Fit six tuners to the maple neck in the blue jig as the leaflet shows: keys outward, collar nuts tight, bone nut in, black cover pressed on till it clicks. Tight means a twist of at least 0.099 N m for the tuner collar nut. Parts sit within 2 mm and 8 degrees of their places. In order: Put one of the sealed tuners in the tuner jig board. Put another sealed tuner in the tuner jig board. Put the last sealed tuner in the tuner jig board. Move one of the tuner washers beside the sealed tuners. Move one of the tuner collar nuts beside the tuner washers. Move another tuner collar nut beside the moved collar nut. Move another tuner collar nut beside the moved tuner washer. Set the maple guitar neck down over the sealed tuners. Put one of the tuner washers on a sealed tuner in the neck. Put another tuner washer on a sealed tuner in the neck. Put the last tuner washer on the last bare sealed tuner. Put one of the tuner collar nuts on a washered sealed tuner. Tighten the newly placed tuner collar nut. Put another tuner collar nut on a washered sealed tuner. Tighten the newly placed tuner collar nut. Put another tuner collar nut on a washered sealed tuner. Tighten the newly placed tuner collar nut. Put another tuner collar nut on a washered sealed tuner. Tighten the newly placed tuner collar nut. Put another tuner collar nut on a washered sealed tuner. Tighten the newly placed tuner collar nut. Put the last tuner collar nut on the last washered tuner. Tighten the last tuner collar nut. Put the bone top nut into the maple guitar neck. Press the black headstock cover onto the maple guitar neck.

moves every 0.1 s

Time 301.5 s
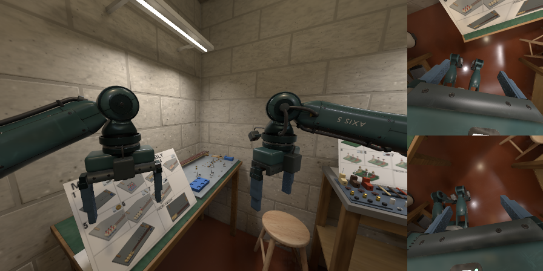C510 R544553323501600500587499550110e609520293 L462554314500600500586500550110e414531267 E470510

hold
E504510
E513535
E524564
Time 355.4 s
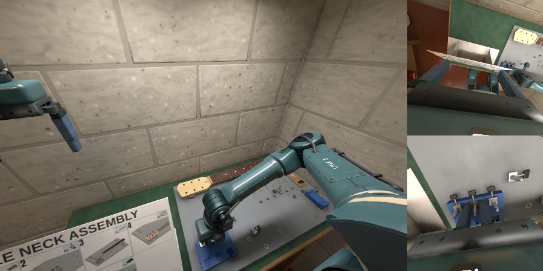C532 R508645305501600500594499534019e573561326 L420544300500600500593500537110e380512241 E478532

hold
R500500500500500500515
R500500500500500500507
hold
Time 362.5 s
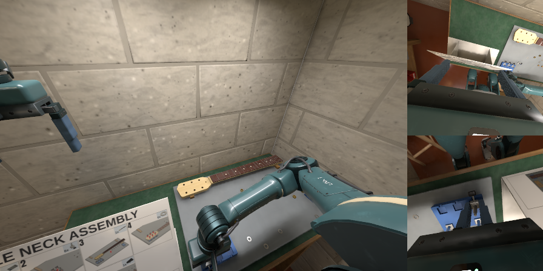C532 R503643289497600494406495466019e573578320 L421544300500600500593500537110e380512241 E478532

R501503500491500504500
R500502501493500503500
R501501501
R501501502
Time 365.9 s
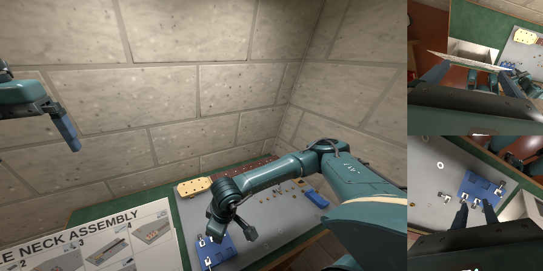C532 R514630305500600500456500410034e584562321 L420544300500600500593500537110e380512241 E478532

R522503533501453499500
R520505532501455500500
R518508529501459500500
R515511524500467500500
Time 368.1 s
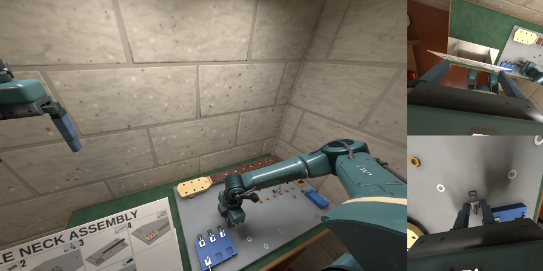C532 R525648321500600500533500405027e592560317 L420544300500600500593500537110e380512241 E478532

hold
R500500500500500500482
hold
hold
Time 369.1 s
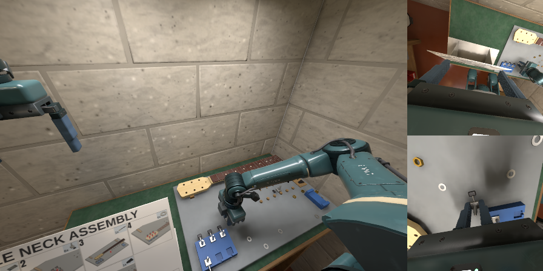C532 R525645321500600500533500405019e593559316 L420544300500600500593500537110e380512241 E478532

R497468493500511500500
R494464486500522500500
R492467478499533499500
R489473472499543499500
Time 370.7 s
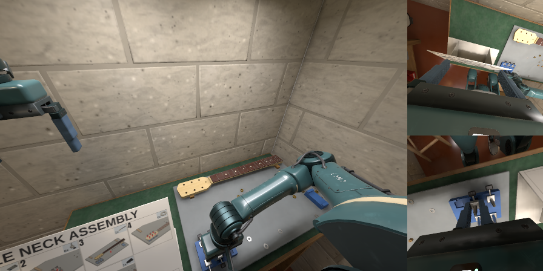C532 R512641293501600500406501466019e581572319 L420544300500600500593500537110e380512241 E478532

hold
R500500500
hold
R500500500499500501500
R500501500496500502500
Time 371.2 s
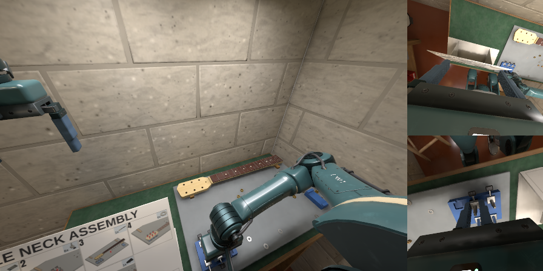C532 R512642293500600500406500466019e581573319 L420544300500600500593500537110e380512241 E478532

R501503500493501503500
R501504500491501504500
R501504500491500505500
R500502501493500503500
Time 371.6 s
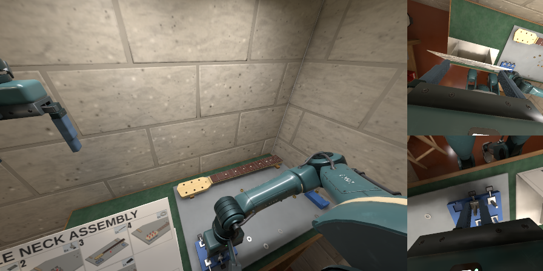C532 R513643293494599488406491467019e586571317 L420544300500600500593500537110e380512241 E478532

R500501502497500501500
R501500503501500500500
R501500502502500499500
R501501501505500498500
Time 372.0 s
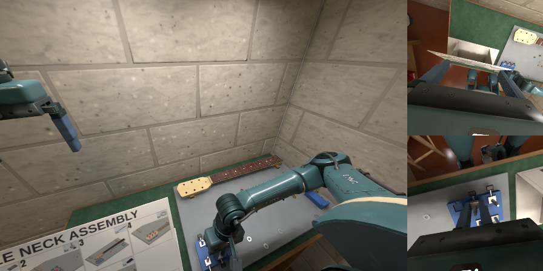C532 R513644293494599487406490467019e587571316 L421544300500600500593500537110e380512241 E478532

R500502501508500496500
R500502501509500496500
R500503500508500496500
R500503500506500498500
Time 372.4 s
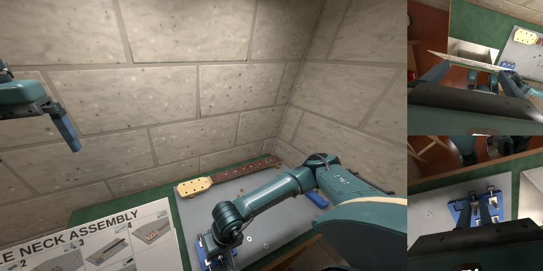C532 R513644293499600498406498467019e583573318 L421544300500600500593500537110e380512241 E478532

R500504500
hold
R500502500
hold
hold
R500500500
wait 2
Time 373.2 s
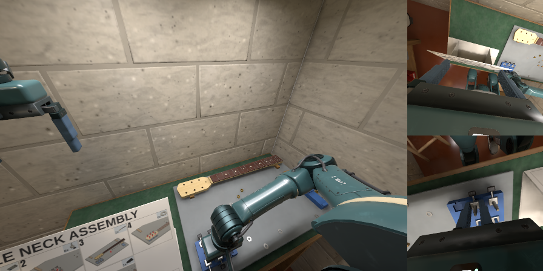C532 R513645293500600500406500467019e582574318 L421544300500600500593500537110e380512241 E478532

hold
R500500500500500500515
R500500500500500500507
hold
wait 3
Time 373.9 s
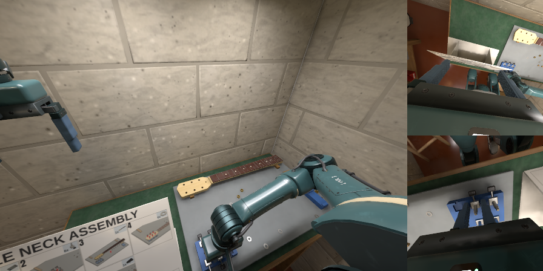C532 R513645293500600500406500467026e582574318 L420544300500600500593500537110e380512241 E478532

R500495500
R500488499
R500477500
R503470503500499499508
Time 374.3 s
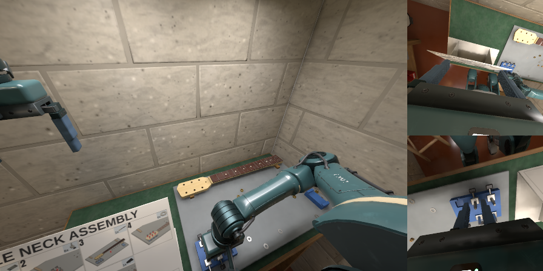C532 R513638293500600500406500466026e582572318 L420544300500600500593500537110e380512241 E478532

R516472513500495499500
R531478524500491500500
R540486532500489500500
R542491534500489500500
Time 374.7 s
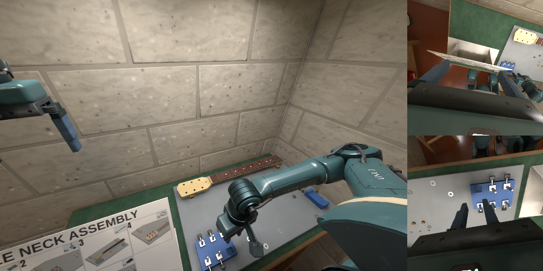C532 R526630303500600500411500455034e596561313 L421544300500600500593500537110e380512241 E478532

R542495535500488500500
R542496535501488500500
R543498535501488500500
R542499534501488500500
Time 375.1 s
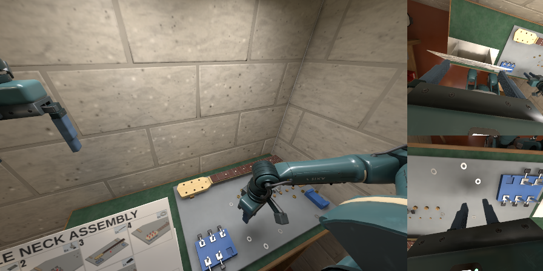C532 R544628317500600500420500441034e612552300 L420544300500600500593500537110e380512241 E478532

R543500535500487500500
R543500535500487499500
R543501535501487499500
R543503535501488499500
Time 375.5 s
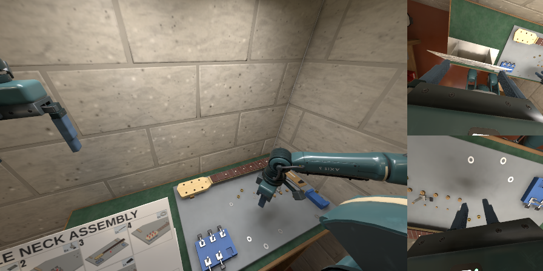C532 R562628331500600500432500427034e618548290 L420544300500600500593500537110e380512241 E478532

R543504535501488500500
R543504535500488500500
R543506534500488499500
R541507533501488499500
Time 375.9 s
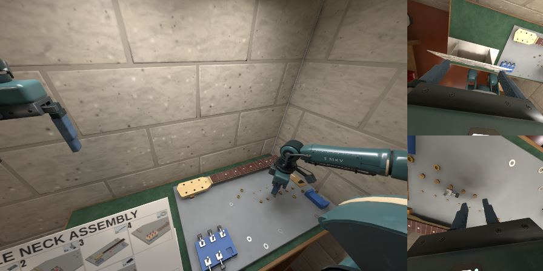C532 R580630345500600499445500417034e619547288 L420544300500600500593500537110e380512241 E478532

R536508529501489499500
R532509526501490500500
R525511520500493500500
R519512515500495499500
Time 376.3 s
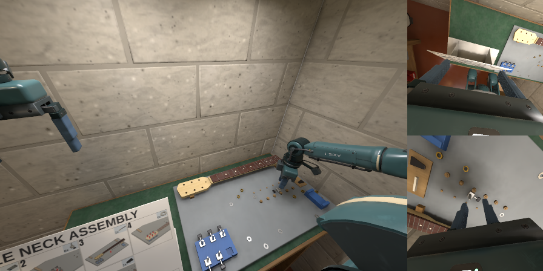C532 R593634355500600500455499410034e618549291 L420544300500600500593500537110e380512241 E478532

R510512508500497499500
R504510503
R501506501
hold
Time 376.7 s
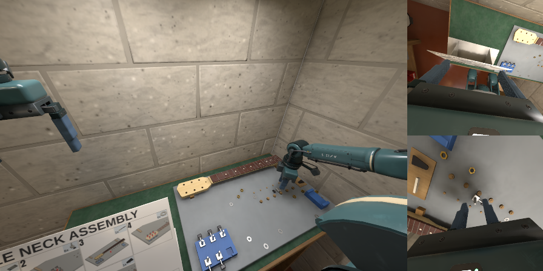C532 R595637356500600500457500410034e617550293 L420544300500600500593500537110e380512241 E478532

hold
hold
R500504500500500500484
R500509500
R500514500
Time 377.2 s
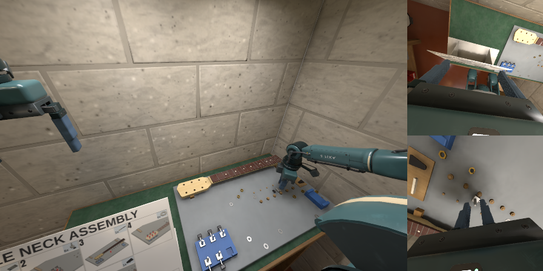C532 R595640356500600500457500410019e616551293 L420544300500600500593500537110e380512241 E478532

R501515500
R500513500
R500510499
hold
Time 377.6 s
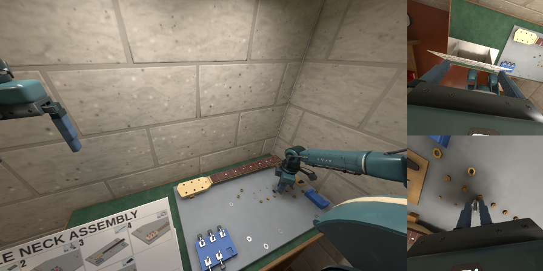C532 R595645356500600500457500410018e615552295 L420544300500600500593500537110e380512241 E478532

R500502500
hold
R500500500500500500482
hold
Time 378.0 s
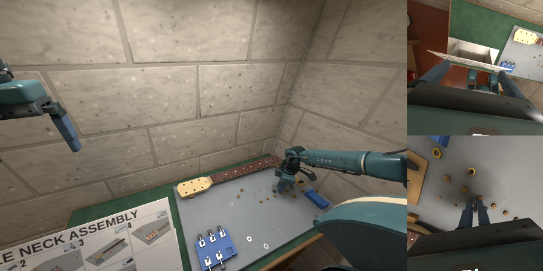C532 R595645356500600500457500410008e615553295 L420544300500600500593500537110e380512241 E478532

hold
hold
hold
hold
R500493500
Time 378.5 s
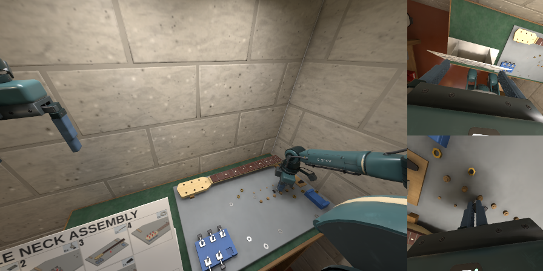C532 R595645356500600500457500410006e615552295 L420544300500600500593500537110e380512241 E478532

R499486499500499500500
R493478496501495500500
R486473490500490500500
R473472481500483500500
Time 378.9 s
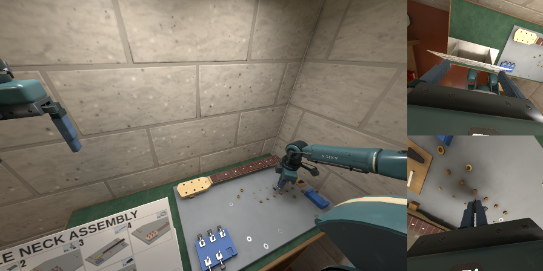C532 R591635353501600500466501406006e617550292 L420544300500600500593500537110e380512241 E478532

R464475474500477500500
R458481469500473500500
R455486466499471501500
R455490464499471501500
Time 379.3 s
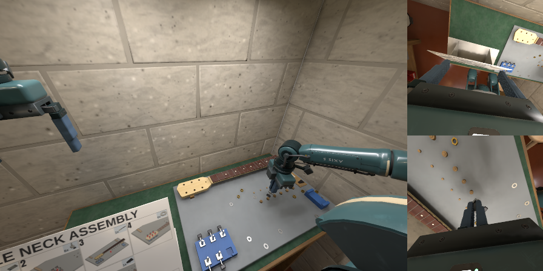C532 R573628341500600501505501400006e619547288 L420544300500600500593500537110e380512241 E478532

R455492464499471500500
R455494463500471500500
R455496463500471501500
R456497461499471501500
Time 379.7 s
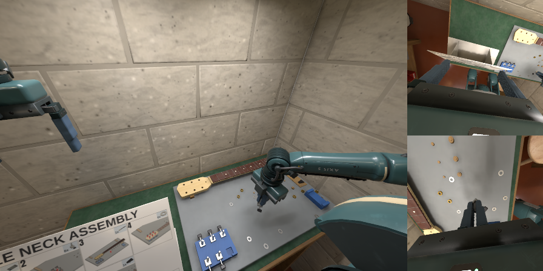C532 R554626326500600501546501411006e618549291 L420544300500600500593500537110e380512241 E478532

R457498461499472500500
R457500461500473500500e480512527
R458502461500473500500
R458504461500473500500
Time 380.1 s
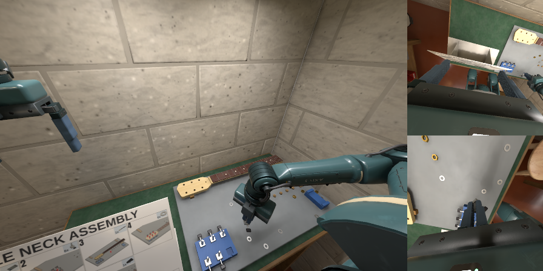C532 R536626310501600501577500436006e610554302 L420544300500600500593500537110e380512241 E478532

R460507461499474500500
R465511465499477501500
R472515472500482501500
R484521483500490500500
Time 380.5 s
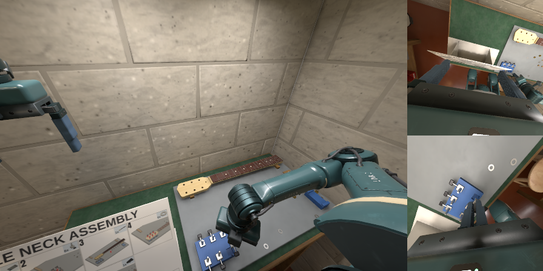C532 R522631297500600500592500462006e595564313 L420544300500600500593500537110e380512241 E478532

R494525494500496500500
R499522499
R500514500
R500507500
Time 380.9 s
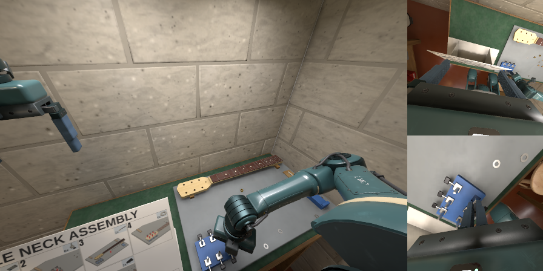C532 R522639296500600500593500463006e593569313 L420544300500600500593500537110e380512241 E478532

hold
hold
hold
R500500500498499501500
R501502501494498503500
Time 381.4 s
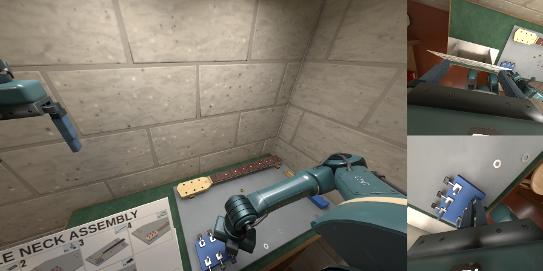C532 R522640296499600498593500464006e593569313 L420544300500600500593500537110e380512241 E478532

R502503501492497504500
R502503501491498504500
R501503501493499503500
R500501502496500502500
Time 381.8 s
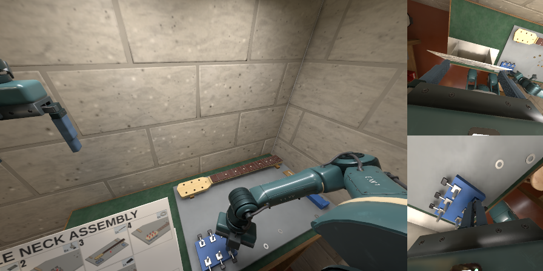C532 R522641297494599487594501466006e597567311 L420544300500600500593500537110e380512241 E478532

R501500502
R501500502501500500500
R501501501503500499500
R500501500506500497500
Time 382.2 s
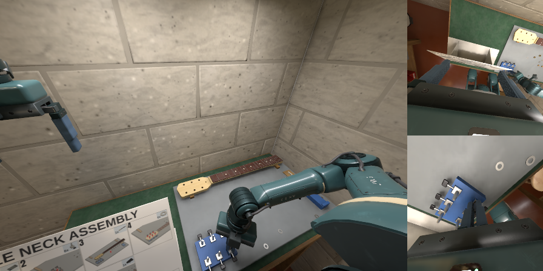C532 R523641297495599490594501466006e597567311 L420544300500600500593500537110e380512241 E478532

R500501499508500496500
R500502499508500496500e489504507
R500503498506500497500
R500504499
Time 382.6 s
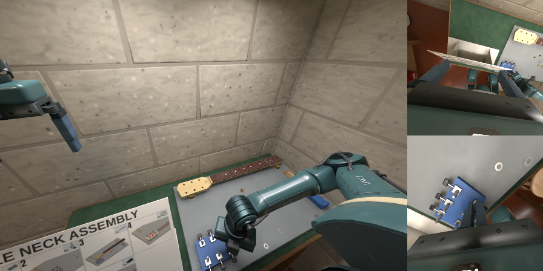C532 R522642297500600500594500466006e594569313 L420544300500600500593500537110e380512241 E478532

R500505499
hold
hold
R500500499500500500515
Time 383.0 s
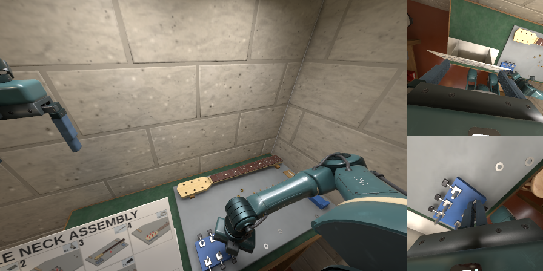C532 R522643297500600500594500466006e593569313 L420544300500600500593500537110e380512241 E478532

R500500499500500500512
hold
hold
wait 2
R500494500
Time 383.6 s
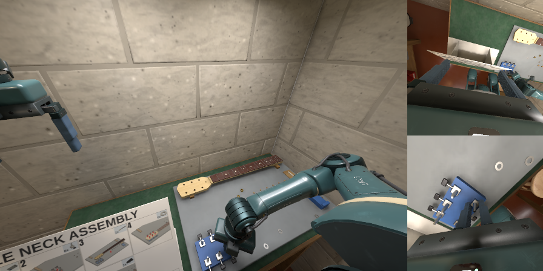C532 R522643297500600500594500466018e593569313 L420544300500600500593500537110e380512241 E478532

R500487500
R501479501
R503474502500500500506
R513475512
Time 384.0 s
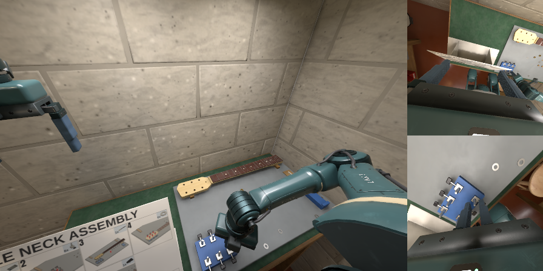C532 R523635297500600500594500466022e594566313 L420544300500600500593500537110e380512241 E478532

R524482522
R533496523
R536509518
R533519510500501500500
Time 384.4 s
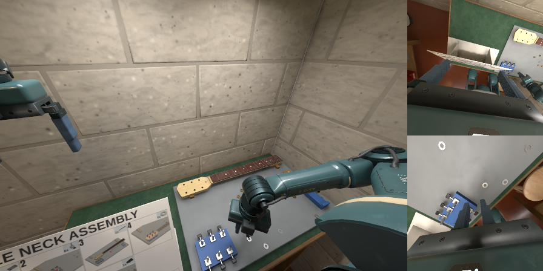C532 R535632305500600500594500466024e607557304 L420544300500600500593500537110e380512241 E478532

R525523505
R516523501
R509521500
R503516500
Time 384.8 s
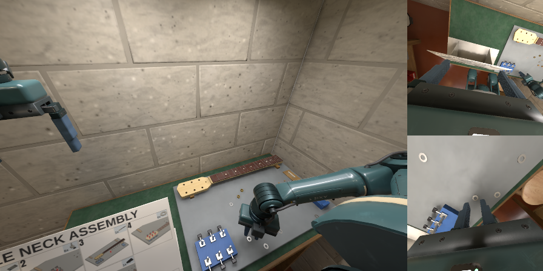C532 R543641306500600500594500466024e612557299 L420544300500600500593500537110e380512241 E478532

R501511499
hold
R500502500
hold
hold
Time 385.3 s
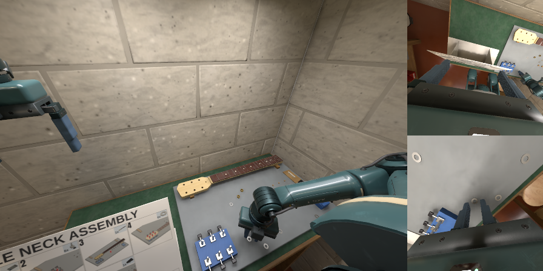C532 R543644306500600500594500466024e611558299 L420544300500600500593500537110e380512241 E478532

R500500500500500500503
R499502500
R499504501500500500495
R499506501
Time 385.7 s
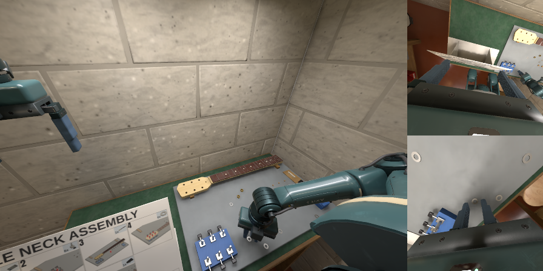C532 R543645306500600500594500466024e611559300 L420544300500600500593500537110e380512241 E478532

R500506501
R500506501
R499506501
R499506500
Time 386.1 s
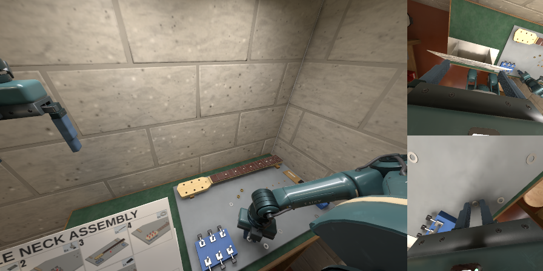C532 R543648307500600500594500466022e610560300 L420544300500600500593500537110e380512241 E478532

R500506500
R500506500
R500505500
R500500500
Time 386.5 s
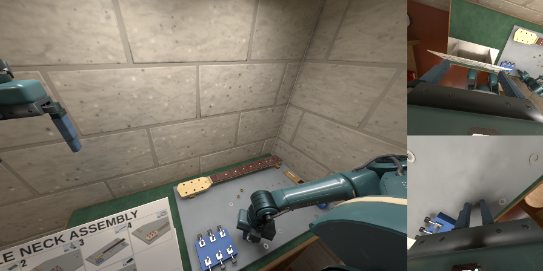C532 R543649307500600500594500466023e609561301 L420544300500600500593500537110e380512241 E478532

hold
hold
hold
hold
hold
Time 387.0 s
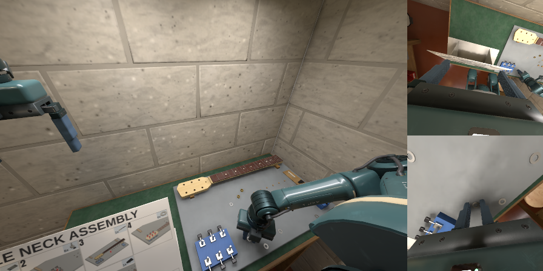C532 R543649307500600500594500466022e609561301 L420544300500600500593500537110e380512241 E478532

R500500500500500500490
hold
hold
hold
